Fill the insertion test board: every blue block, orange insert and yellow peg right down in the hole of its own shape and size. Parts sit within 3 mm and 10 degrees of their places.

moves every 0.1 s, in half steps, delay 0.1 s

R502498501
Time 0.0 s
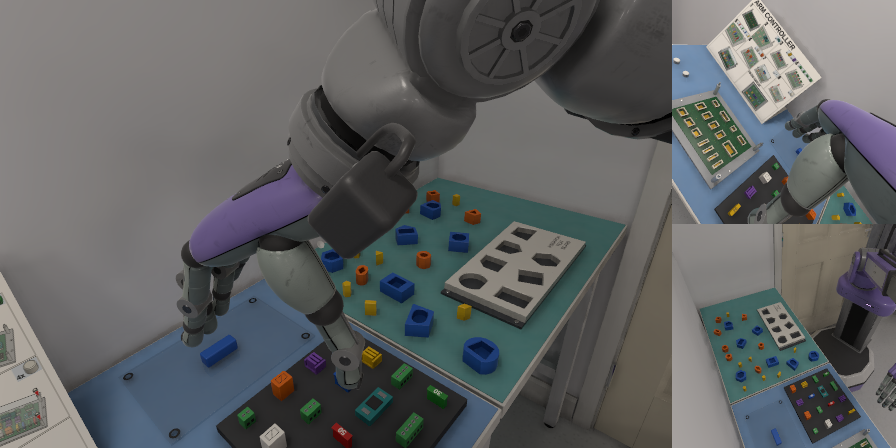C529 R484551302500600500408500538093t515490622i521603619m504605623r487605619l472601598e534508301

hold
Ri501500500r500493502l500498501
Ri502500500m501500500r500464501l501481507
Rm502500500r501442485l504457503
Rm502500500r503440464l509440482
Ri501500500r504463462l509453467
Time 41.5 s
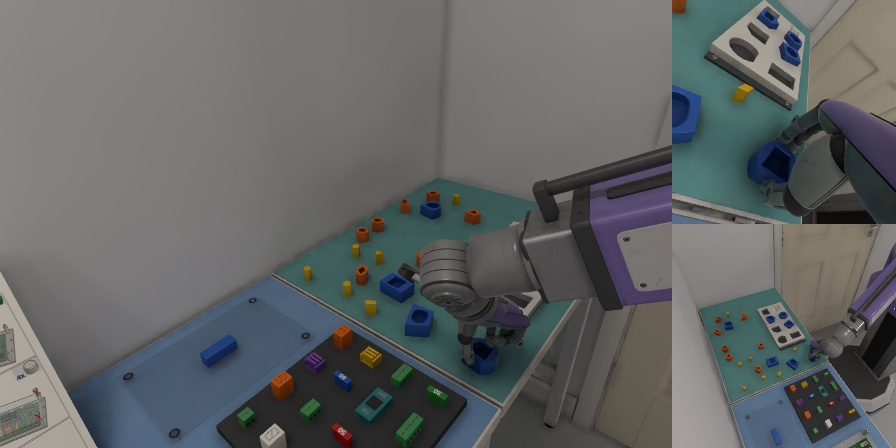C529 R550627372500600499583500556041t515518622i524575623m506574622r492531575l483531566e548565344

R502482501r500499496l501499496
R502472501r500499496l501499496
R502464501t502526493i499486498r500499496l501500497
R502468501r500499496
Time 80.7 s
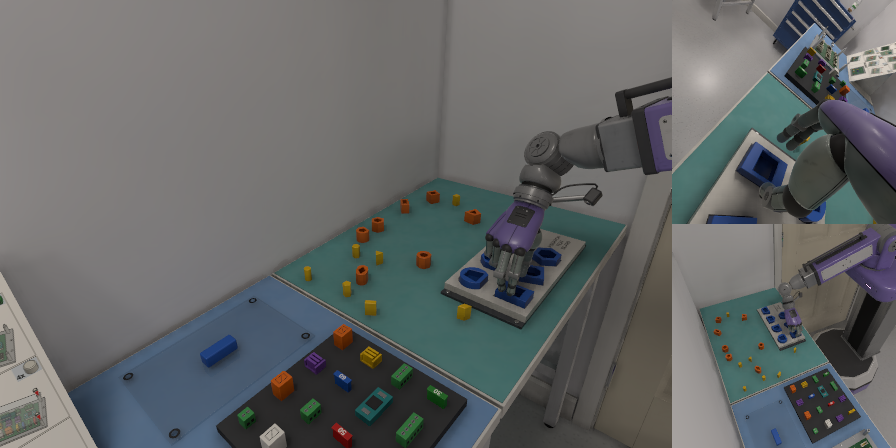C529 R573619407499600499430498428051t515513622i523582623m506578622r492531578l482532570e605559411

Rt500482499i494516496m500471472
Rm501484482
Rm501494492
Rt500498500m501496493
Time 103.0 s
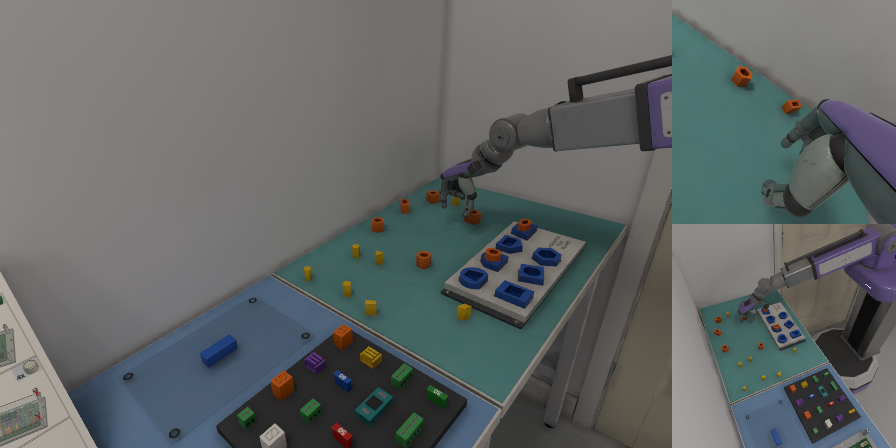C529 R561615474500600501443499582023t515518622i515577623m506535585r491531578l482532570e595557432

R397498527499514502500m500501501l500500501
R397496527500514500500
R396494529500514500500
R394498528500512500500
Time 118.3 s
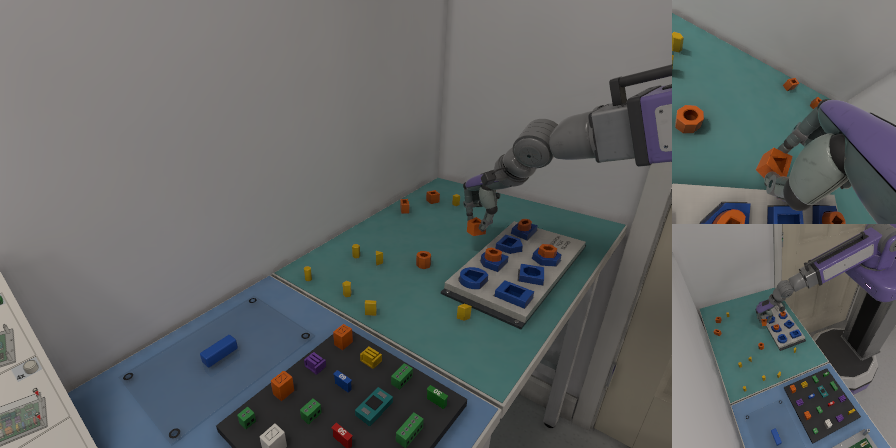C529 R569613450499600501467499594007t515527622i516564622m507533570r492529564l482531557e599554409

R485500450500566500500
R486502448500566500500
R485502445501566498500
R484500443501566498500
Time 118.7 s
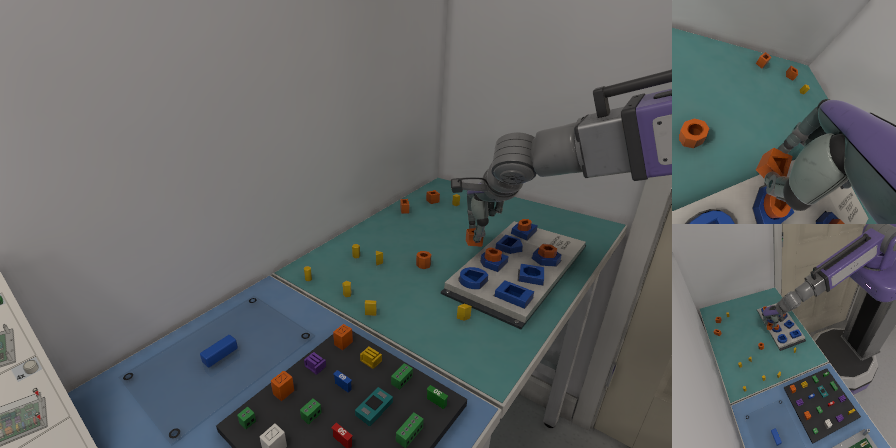C529 R565613439498600503512498599007t515527622i516564622m507533570r492529564l482531557e586555397

R484498438499564497500
R483498436498564499500
R482502437498560499500
R481510444496554498500
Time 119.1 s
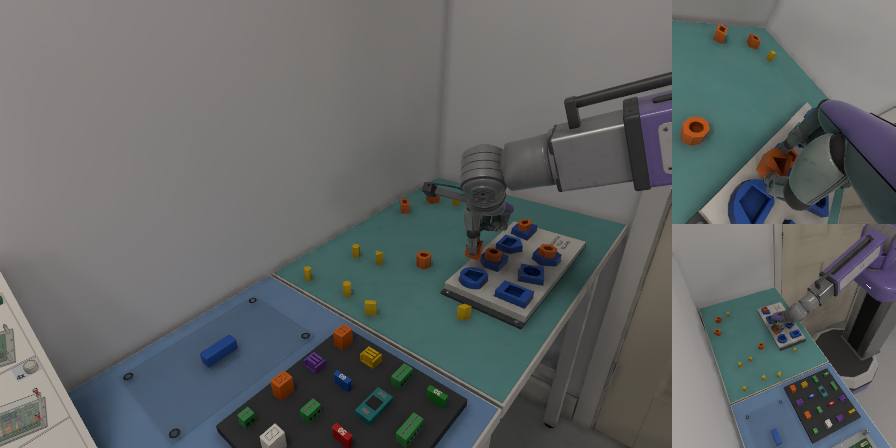C529 R561613425499600504557497582007t515527622i516564622m507533570r492529564l482531557e569555387

R488520461496540498500
R495526479496526498500
R501518494496514498500
hold
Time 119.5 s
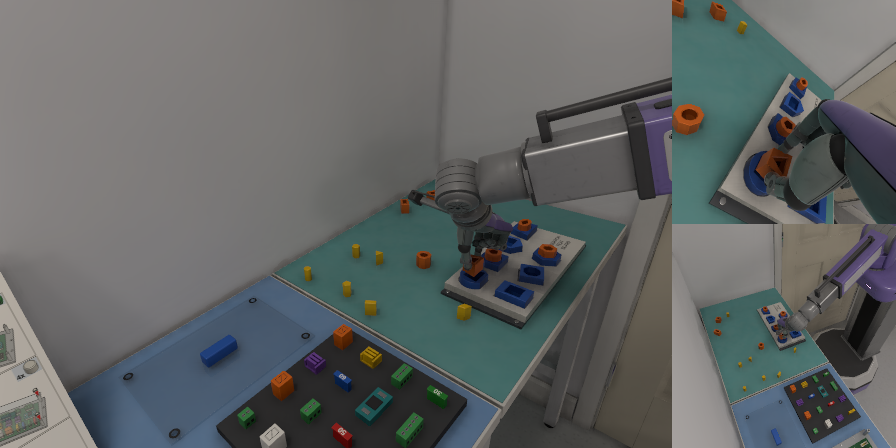C529 R559617420501600503572497569007t515527622i516564622m507533570r492529564l482531557e562558386

R502500501
hold
hold
hold
R504498500500496500500
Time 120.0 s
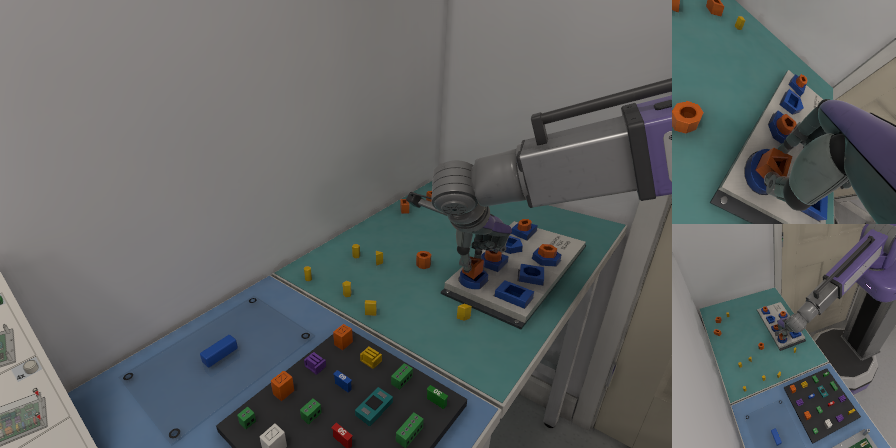C529 R559617420501600503573497569007t515527622i516564622m507533570r492529564l482531557e561559387

R508500502500494500500
hold
hold
R502504501
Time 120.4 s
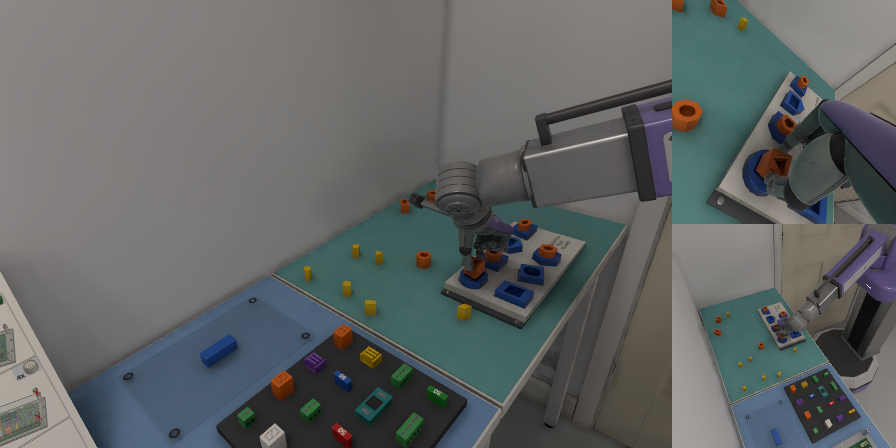C529 R560618420501600502571497571007t515527622i516564622m507533570r492529564l482531557e563560386

R502508501
R502512501
R502512501
R503512499
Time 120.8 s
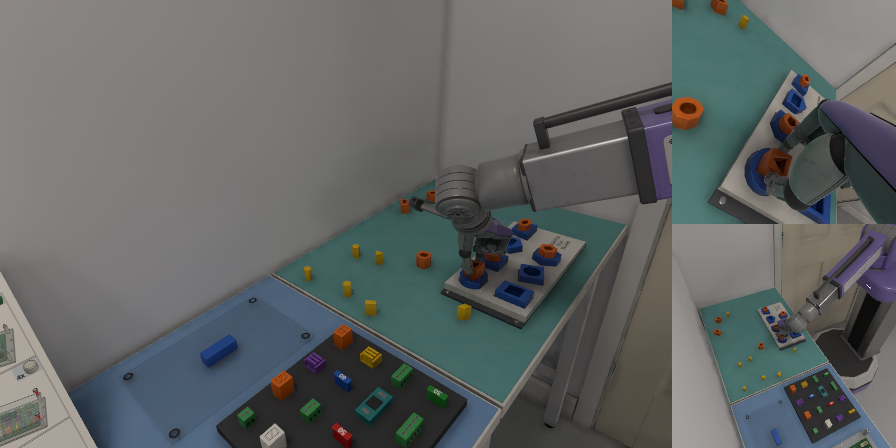C529 R560620420501600503571497571007t515527622i516564622m507533570r492529564l482531557e563561386

R503512499
hold
hold
hold
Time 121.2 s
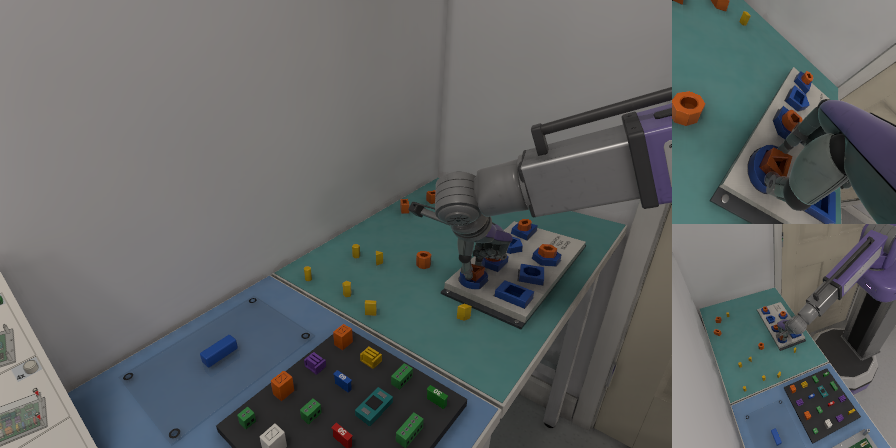C529 R560622420501600503571497571007t515527622i516564622m507533570r492529564l482531557e563563386

R502500501t501509497i501491498r500500499
R503502499t500501500i500501500r500500501
R502500501t500499500r499500500
Rr500500499
Rt500498500i500499500r500500499
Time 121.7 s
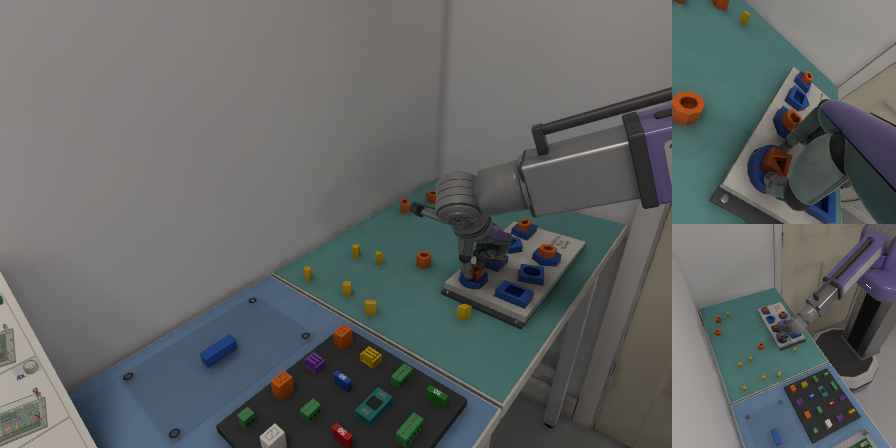C529 R560622420501600503571497571009t515526622i516567623m507533570r492529564l482531557e563563386

R502494501t500498500i500501500
R502478501t500494500i500504500m500500501r500500501l500500501
R496464507500496500500t500492500i500509500m500502505r500501507l500501504
R476468530499488502500t500495500m500502508r499501506l500500506
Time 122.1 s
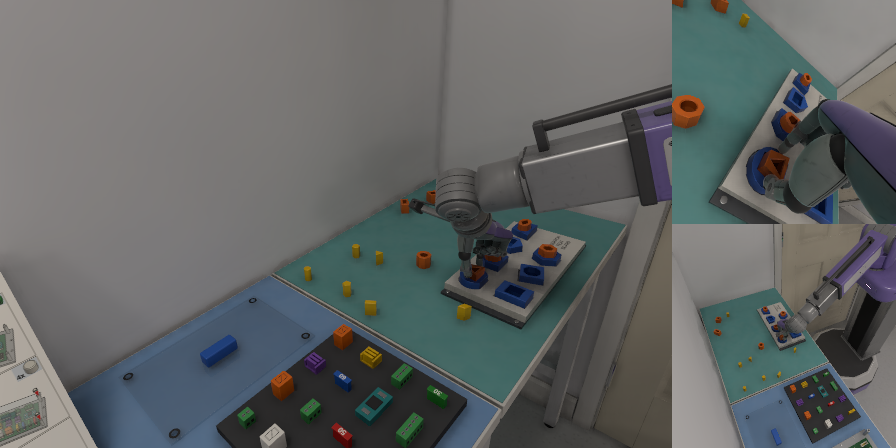C529 R560619420501600503571497571014t515522622i516569623m507533571r492529565l482531557e563562386

R452482556499478502500m499502512r499502509l500500509
R437494573497470501500i499502500m499502511r499502507l500501507
R433500576497466501500m499501507r500501506
R437506572499466502500m500501503r500501503l500501502
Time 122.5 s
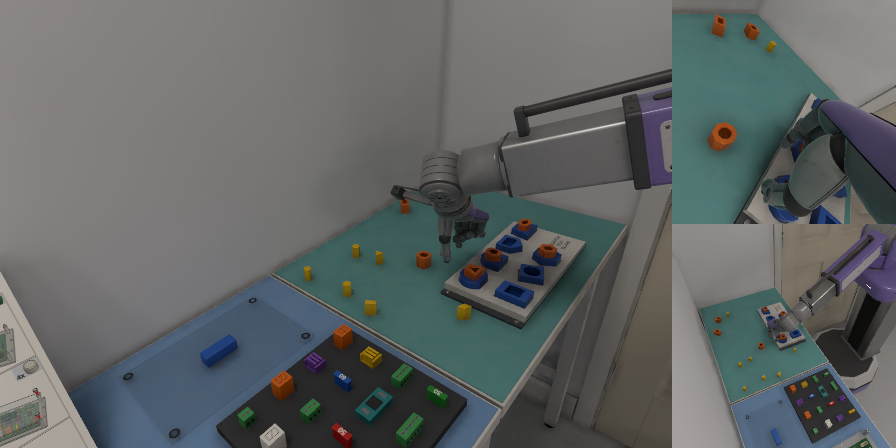C529 R550616431501600501559499581023t515518622i515577623m506535584r491531576l482532566e558558393

R445512562499470502500m500501502l500500504
R464520540499480502500
R482524522499488502500l500500502
R496518507502494501500
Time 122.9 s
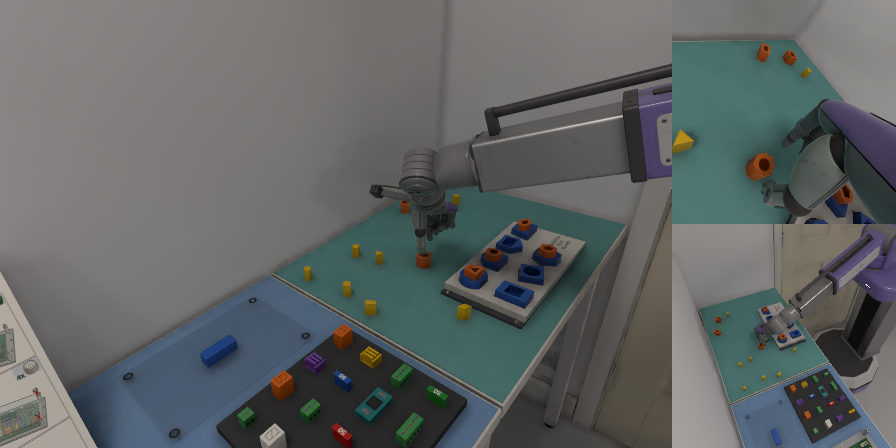C529 R540619442501600499544500590023t515518622i515577623m506536586r491532578l482532570e551560403

hold
hold
hold
R502512501499502502500t500503500i500497500
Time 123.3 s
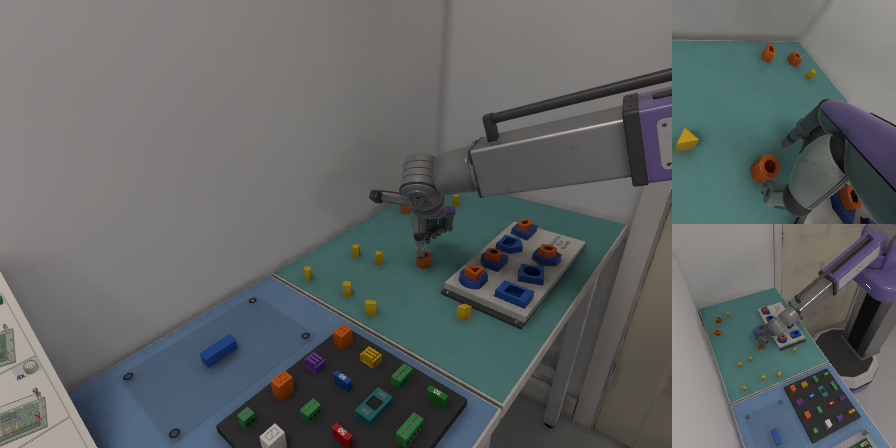C529 R540621442500600500542500591023t515518622i515577623m506536586r491532578l482532570e551563403

R502528501499504502500t500502500
R502532501499504502500t500508499i501491500m500499498r500499497l501500499
R502526501t500501500i500499500m500500501r500499500l500500501
R502514501t500503500i500498500m500500501
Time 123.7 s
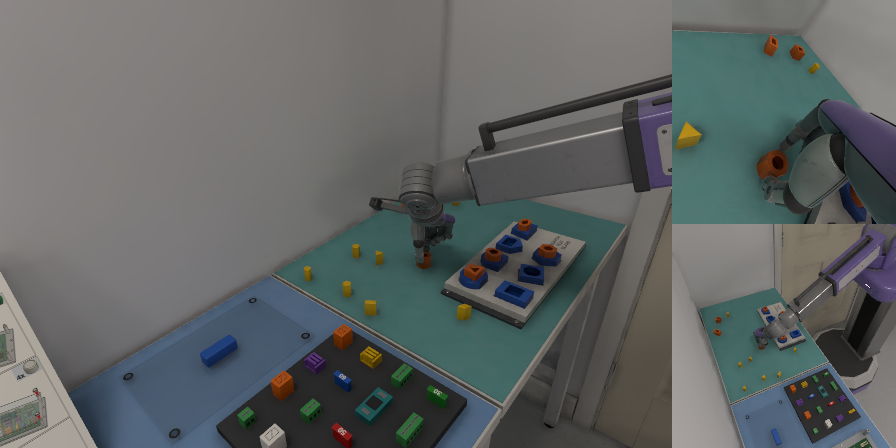C529 R540627442499600500544500590015t515523621i516571623m506536586r491531577l482532569e551567404

Rt500499501i500502500
Ri500501500
Rr500500499
hold
Rt500504500i500499500
Rt500506500i500498500
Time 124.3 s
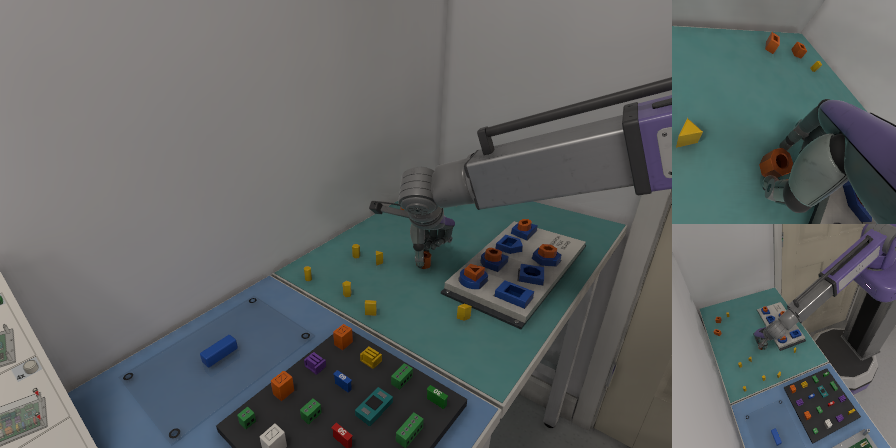C529 R540628443499600500544500590016t515523622i516572623m506536587r491531578l482532570e551568404

hold
Rt500505500i500498500
Rt500504500i500497500
Rt500500499i499500500
Rt500507497i500494499m500500499r500500498l501500499
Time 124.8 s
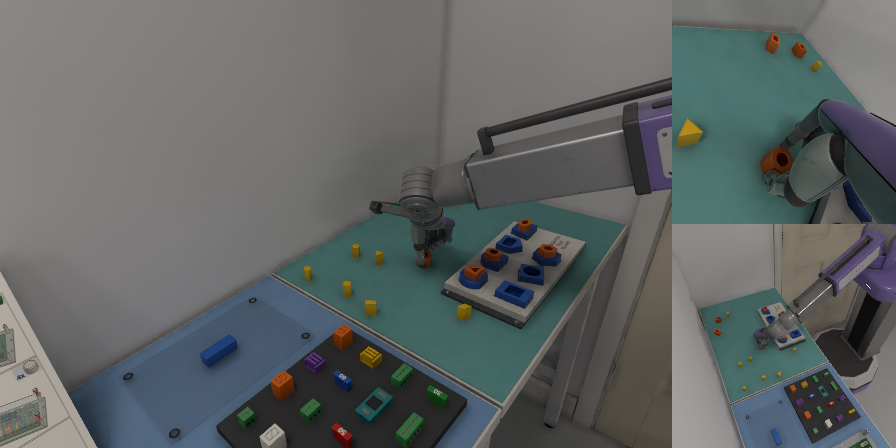C529 R540628443499600500544500590010t515529622i515571623m506536587r491531578l482532570e551568404

Rt501514495i502486497m500498496r500499496l501500497
Rt502519494i503481496r500499496l502499496
Rm500498496r500499496l502499496
R503492499m500498496r500499496l502500496
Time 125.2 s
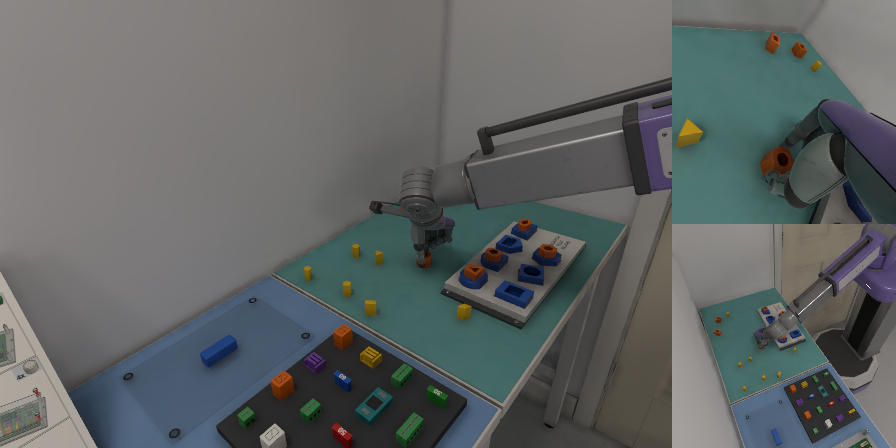C529 R540628443499600500544500590007t515530621i516569623m506534583r492530575l483531567e551568404

R503482499m500498496r500499496l501499496
R501470498t502517494m500499496r500499496l501499496
R501462498m500499496r500499496l501499496
R503468499m500499496r500499496
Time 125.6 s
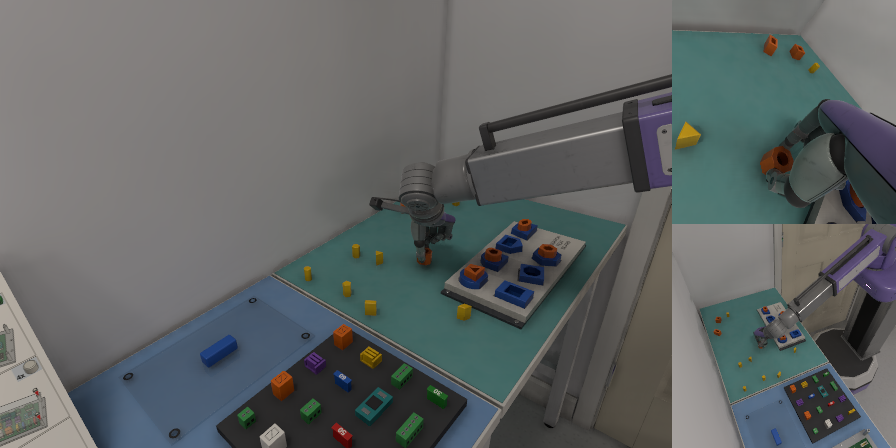C529 R540625442499600500544500590005t515530621i516569623m506533579r492529571l484530562e551566404

Rm500499496r500499496
R502494501m500499496r500499496l500501499
hold
Rm500500497r500500497l500501499
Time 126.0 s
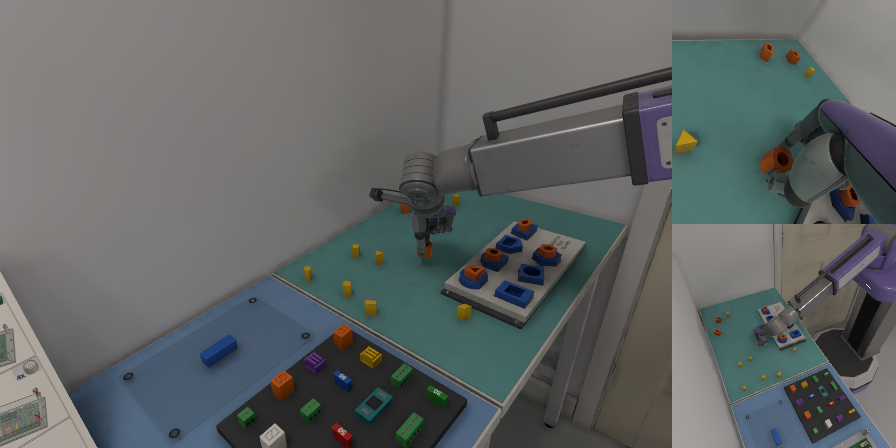C529 R540621442499600500544500590005t515530621i516569623m507531574r492528567l484530558e551562404

R503496499
R505480498500506500500
R512464495500512500500m500501498r500501498
R536456482500520500500
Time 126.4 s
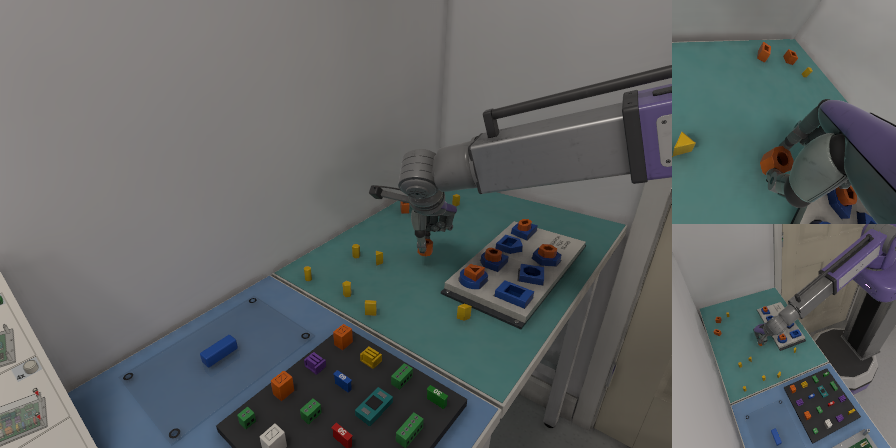C529 R541617442499600500547500588005t515530621i516569623m507532571r492528566l483531557e551559404

R564460470501528498500
R590472458501538498500
R604488453501544498500
R606496454500548496500
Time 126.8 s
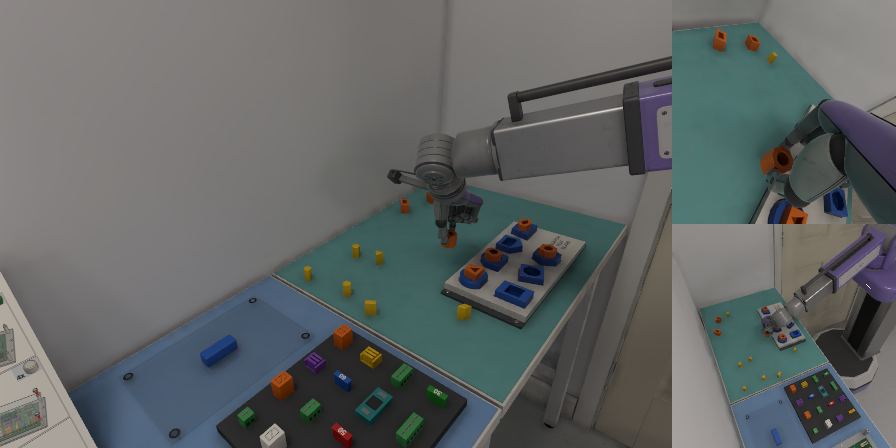C529 R553612435500600501564500577005t515530621i516569623m507532570r492529565l483531557e557555400

R603498455500550496500
R600498456498550495500
R597500457497546496500
R589508460497538496500
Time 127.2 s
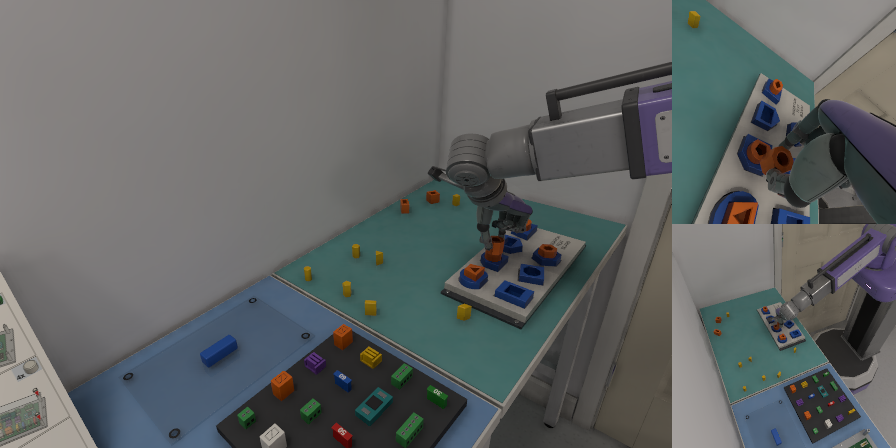C529 R573612426502600501585498552005t515530621i516569623m507532570r492529565l483531557e569554396

R579520463499530497500
R554530478499522497500
R527530491499512497500
R507520499498506499500
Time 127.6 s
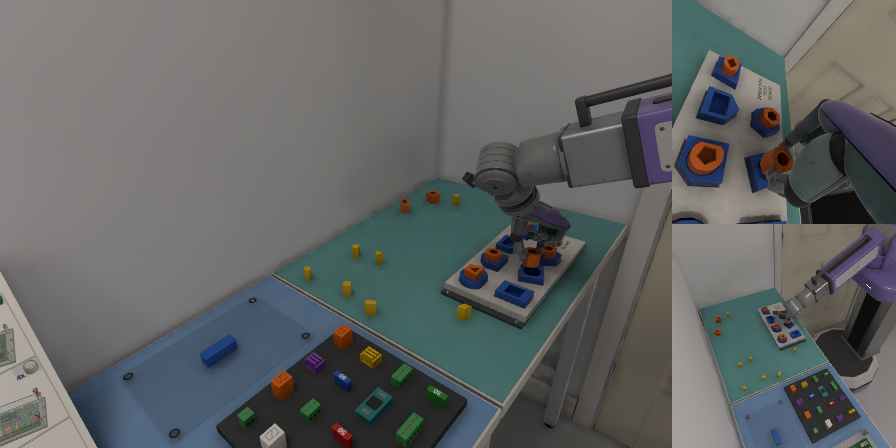C529 R587617420503600500594497535005t515530621i516569623m507532570r492529565l483531557e579558395

hold
hold
hold
R504500497499500497500
R503502495499502497500
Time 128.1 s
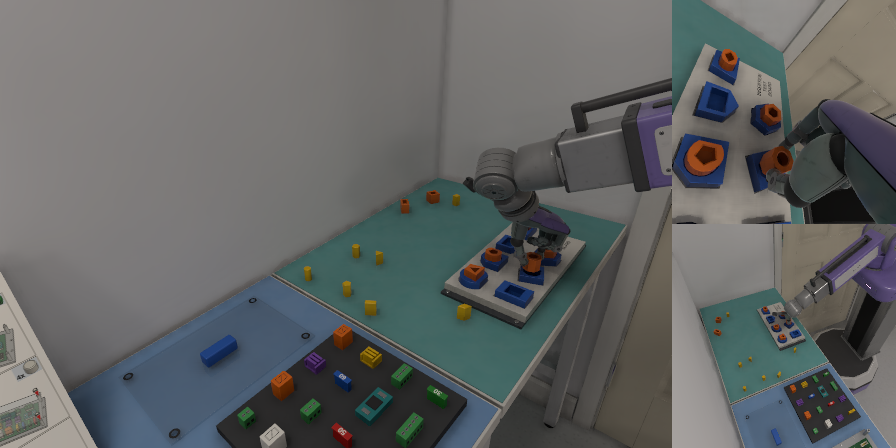C529 R587618420503600499594497533005t515530621i516569623m507532570r492529565l483531557e579559395

R503502495
R501502498
R500506500
R500508500
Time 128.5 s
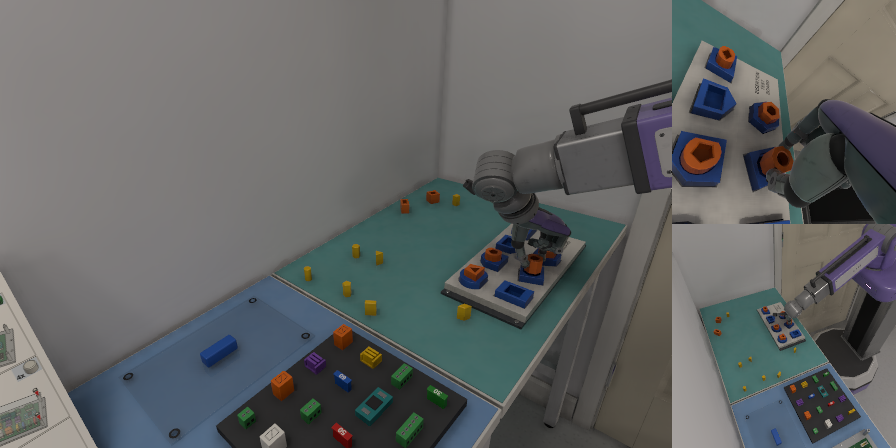C529 R587618419504600499594496533005t515530621i516569623m507532570r492529565l483531557e579560395

R501510498
R501512498
R500514500t503516495i502481496r500500498
R500516500
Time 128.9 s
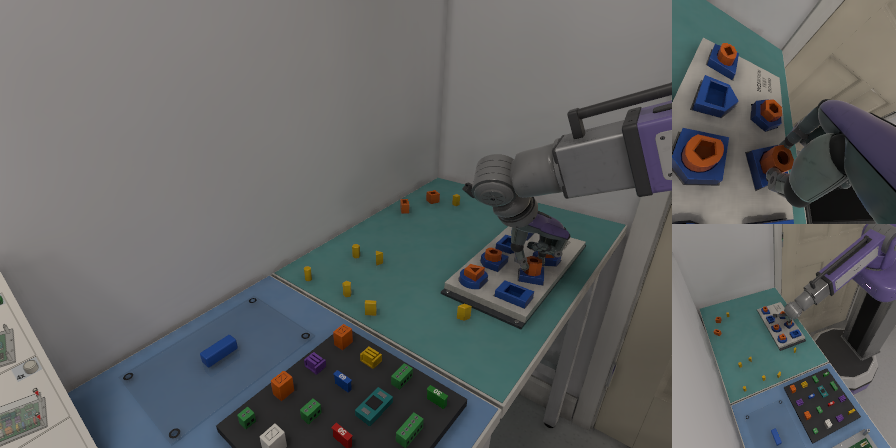C529 R587620419505600499594496533005t516531621i516570623m507532570r492529565l483531557e578561395

Rt501514495
hold
hold
R501496498
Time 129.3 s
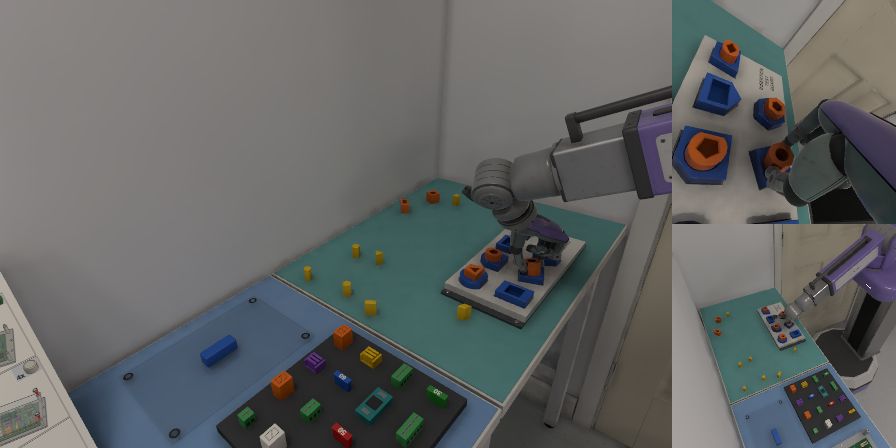C529 R587622419505600499594496533004t517532621i516571623m507532570r492528565l483531557e578563395

R501488498t500513495
R501480498
R502478501
R502484501
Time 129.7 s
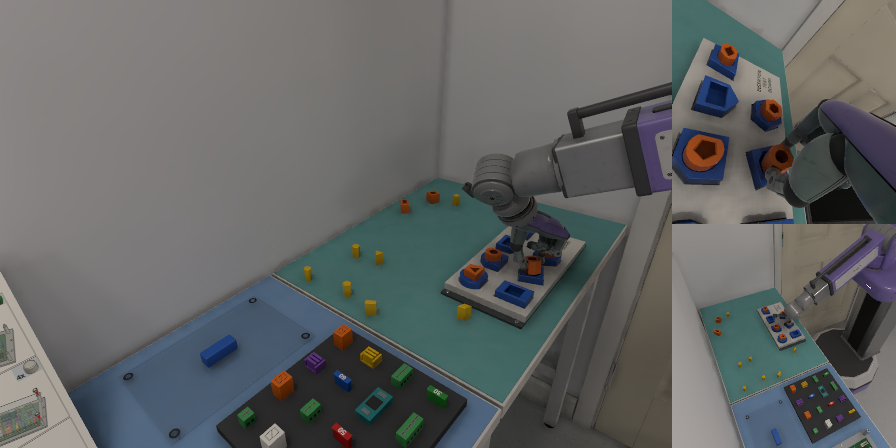C529 R587619419504600499594496533005t517530621i516569623m507532570r492528565l483531557e578560395

hold
hold
Rt500516495
hold
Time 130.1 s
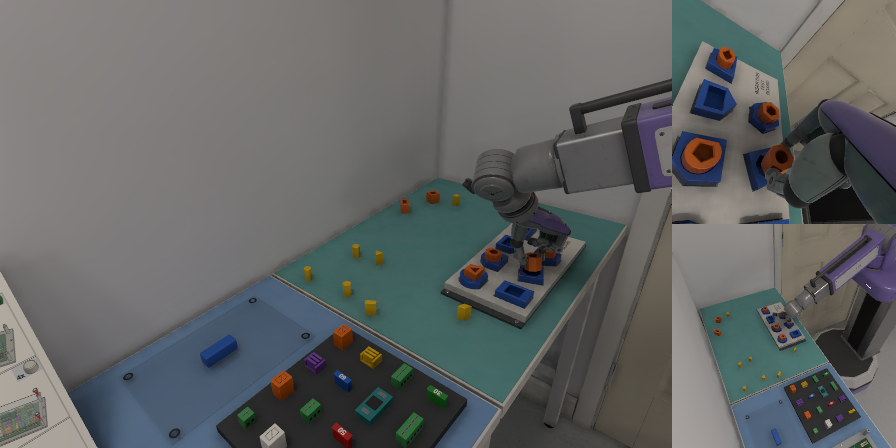C529 R587618419504600499594496533006t517530621i516569623m507532570r492528565l483531557e578559395

hold
hold
R502500501
hold
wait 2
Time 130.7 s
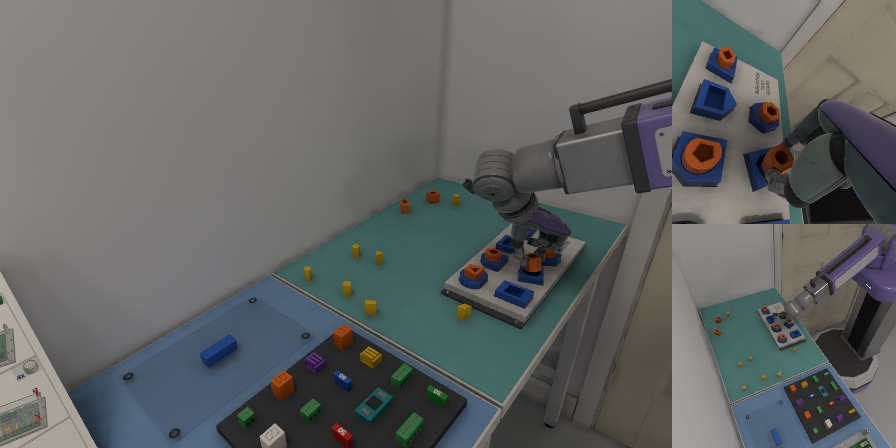C529 R587618419504600499594496533006t515530621i516569623m507532570r492528565l483531557e578559395

R503500499511500505500
R504500496522502509500
R507500495530502513500
R507500495528502512500
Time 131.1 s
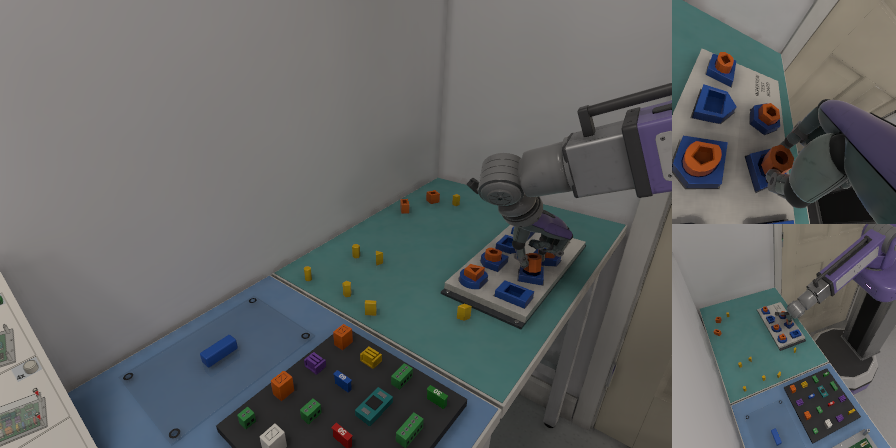C529 R587618419499599511595497532006t515530621i516569623m507532570r492528565l483531557e581560390

R506500496517502506500
hold
hold
hold
R499500502
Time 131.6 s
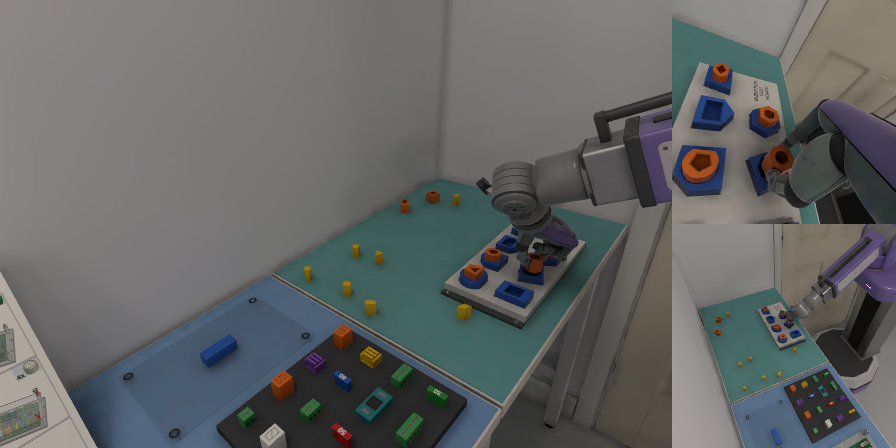C529 R588619419497598519595497530006t515530621i516569623m507532570r492528565l483531557e583560386

R499504502501500503500
R500508500
R503508499
R503508499
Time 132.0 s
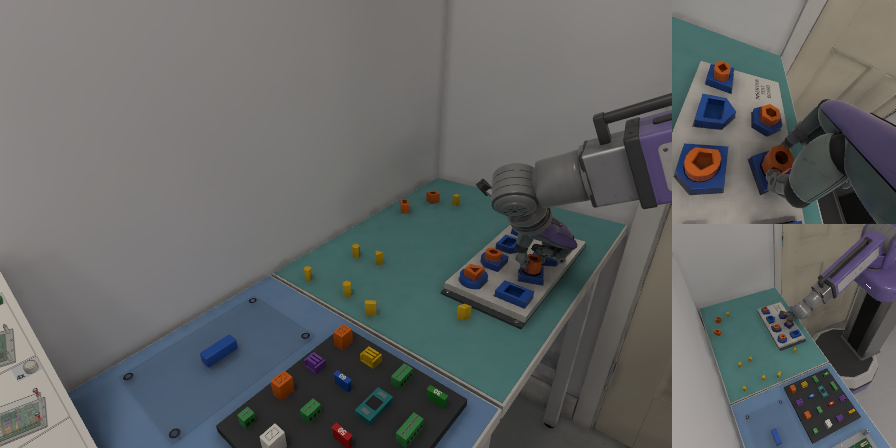C529 R587620419496598519595498530006t515530621i516569623m507532570r492528565l483531557e583561386

R502508501
R502508501
R504508502
hold
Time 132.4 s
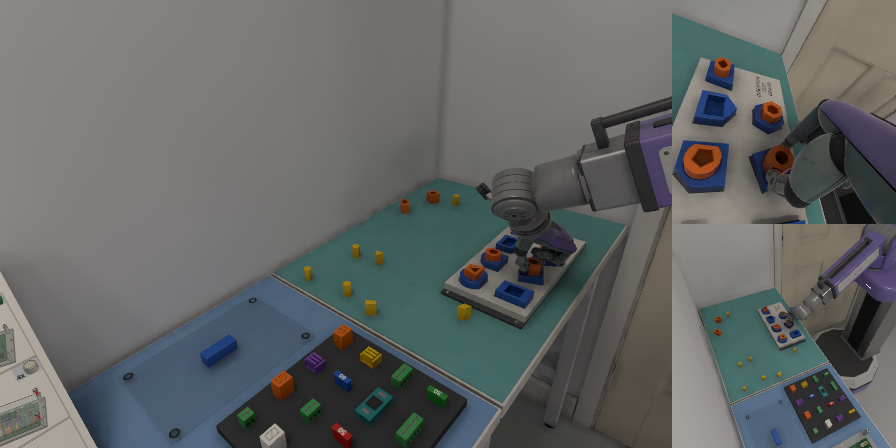C529 R588622419496598519595498530006t515530621i516569623m507532570r492528565l483531557e583563386

hold
hold
R500500500t501508498i500491499r500500499
R500502500t500499500i500499500r500500501
Ri500501500r499500500
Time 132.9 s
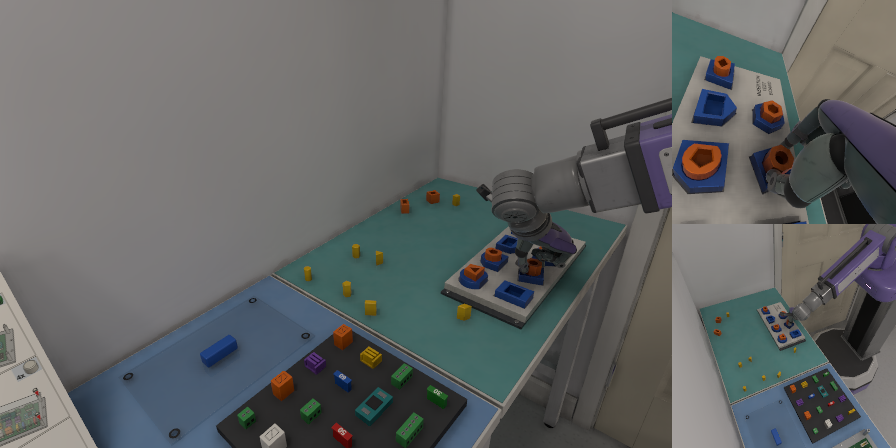C529 R588622419496598519595498530006t515530622i516569623m507532570r492528565l483531557e583563386

Rt500499500r500500499
R502500501t500499500i501500500r500500499
R502496501t500498500i501500500
R503484499t499493500i500504500m500500501r500500501
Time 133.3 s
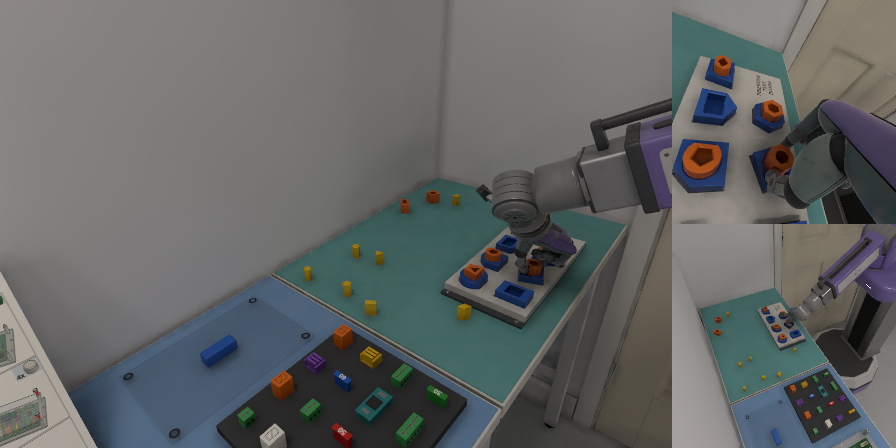C529 R588622419496598519595498530008t515529621i516572623m507532570r492528565l483531557e583563386

R503474499t499491501i499506500m500500503r500500503l500499505
R503470499i499504500m500501511r499502506l499500508
R503474499t500497500m500503513r499502508l499500506
R503482499i500499500m500503510r499501505l499502508
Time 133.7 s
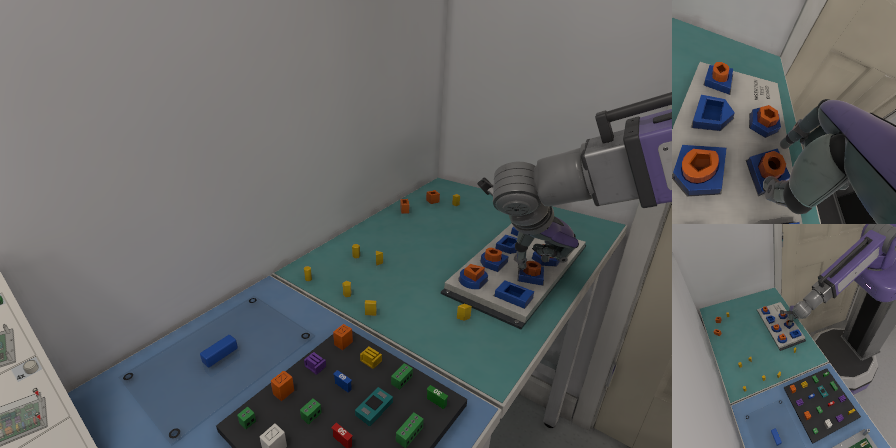C529 R588618419496598519595498531019t514521622i516576623m507532574r492529569l483530561e584560386

Rm500502506r500500504
Rm500501503r500501503l500502505
Ri499499500m500501503r500501503
hold
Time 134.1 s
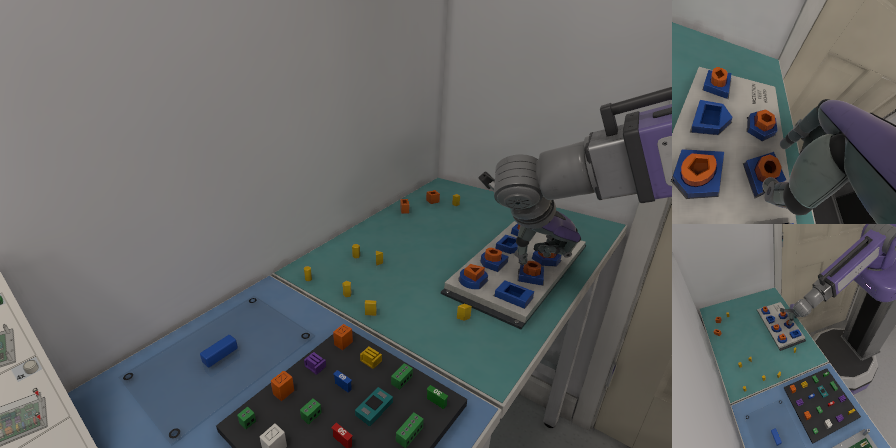C529 R588616419496598519595498530020t515520622i515576623m507536586r492531577l482532569e584558386

R497494510500496500500t501497501i500502500
R489486526500492500500t500495501i500504500l500500501
R476484548498486499500t500496500
R462488571496480498500
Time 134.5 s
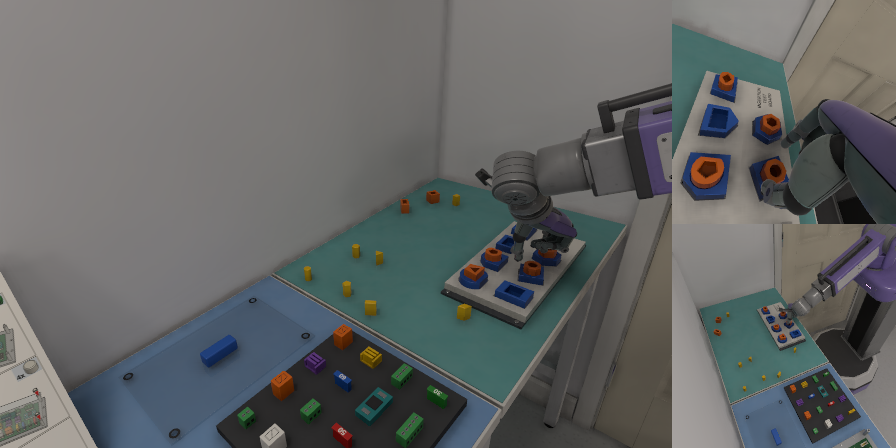C529 R586614424495598518594498535026t515516622i515579623m507536587r492531578l481532570e582556389

R455496589496474498500
R454500600496468498500
R454500602496464498500
R450498600496462498500
